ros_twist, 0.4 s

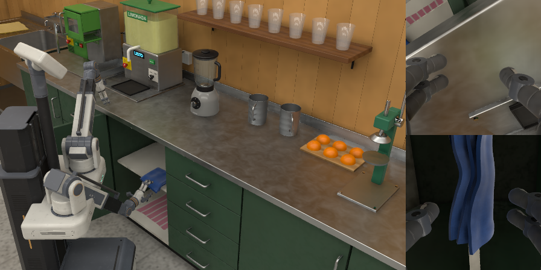R 373 363 492, 52 85 -1, 1 1 100, 70, tips 0 -44 146, 12 43 147, -12 43 146. L 109 641 953, 23 26 -94, -25 95 20, 52, tips 0 36 145, 12 -34 147, -12 -34 146. Camera 628 -1809 2073, 2 87 -49, 100 -2 1

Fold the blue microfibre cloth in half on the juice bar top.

right_twist: {linear: {x: 0.031, y: 0.052, z: -0.003}, angular: {x: 0.15, y: -0.09, z: 0.00}}
right_gripper: {position: 0.070}
right_thumb: {thumb_x: 0.000, thumb_y: 0.000, thumb_z: 0.000}
right_index: {index_x: 0.000, index_y: 0.000, index_z: 0.000}
right_middle: {middle_x: 0.000, middle_y: 0.000, middle_z: 0.000}
left_twist: {linear: {x: 0.000, y: 0.000, z: 0.000}, angular: {x: 0.00, y: 0.00, z: 0.00}}
left_gripper: {position: 0.053}
left_thumb: {thumb_x: 0.000, thumb_y: 0.000, thumb_z: 0.000}
left_index: {index_x: 0.000, index_y: 0.000, index_z: 0.000}
left_middle: {middle_x: 0.000, middle_y: 0.000, middle_z: 0.000}
